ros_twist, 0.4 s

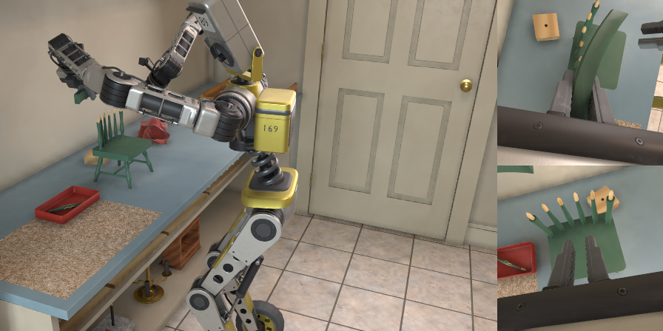R 429 -39 274, 70 -11 -71, -16 -99 0, 15. L 544 47 322, -7 -52 -85, -99 14 0, 18. Base. Camera -262 1565 798, 16 -90 -40, -98 -19 3

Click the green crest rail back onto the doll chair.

right_twist: {linear: {x: -0.041, y: 0.006, z: 0.037}, angular: {x: -0.01, y: 0.01, z: 0.03}}
right_gripper: {position: 0.015}
left_twist: {linear: {x: -0.018, y: -0.185, z: -0.066}, angular: {x: 0.00, y: 0.00, z: 0.00}}
left_gripper: {position: 0.000}
cmd_vel: {linear: {x: 0.000, y: 0.000}, angular: {z: 0.000}}
